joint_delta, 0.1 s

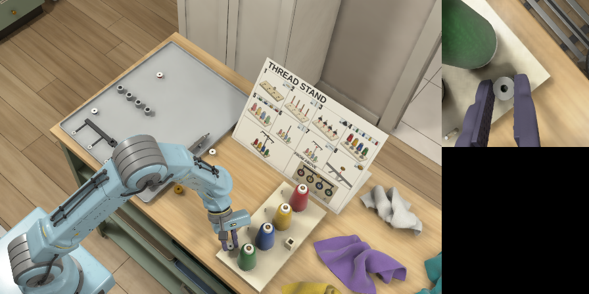R joints 27 42 5 110 -74 60 -52, 444 -295 49, -31 -53 -79, -87 50 0, 20. Torso joints 530. Base. Camera -21 -639 1464, 42 34 -84, 66 -75 2

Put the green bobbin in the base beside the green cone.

R499506499500498496507480
